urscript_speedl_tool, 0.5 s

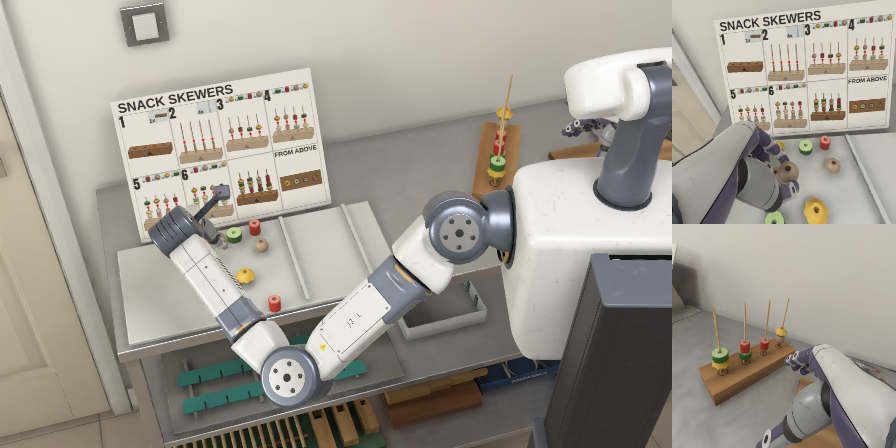R 497 1108 1365, -48 88 -2, -30 -14 94, 96, tips 15 -12 123, 21 106 124, 4 106 125, -13 107 122, -28 104 102. L -246 1148 1155, 42 87 27, 54 0 -84, 11, tips 15 -28 124, 16 -64 125, 7 -44 66, -10 -42 59, -22 -40 54. Base. Camera 1261, -1 69 72, 100 1 0

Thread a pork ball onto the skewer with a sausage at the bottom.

speedl(in_tool([0.000, 0.000, 0.000, 0.00, 0.00, 0.00]), a=5) # right
rq_move(0) # right
set_thumb([0.000, 0.000, 0.000]) # right
set_index([0.000, 0.000, 0.000]) # right
set_middle([0.000, 0.000, 0.000]) # right
set_ring([0.000, 0.000, 0.000]) # right
set_little([0.000, 0.000, 0.000]) # right
speedl(in_tool([0.188, -0.026, 0.064, -0.09, 0.00, 0.14]), a=5) # left
rq_move(255) # left
set_thumb([0.000, 0.000, 0.000]) # left
set_index([0.000, 0.000, 0.000]) # left
set_middle([0.000, 0.000, 0.000]) # left
set_ring([0.000, 0.000, 0.000]) # left
set_little([0.000, 0.000, 0.000]) # left
set_base([0.000, 0.000, 0.000])
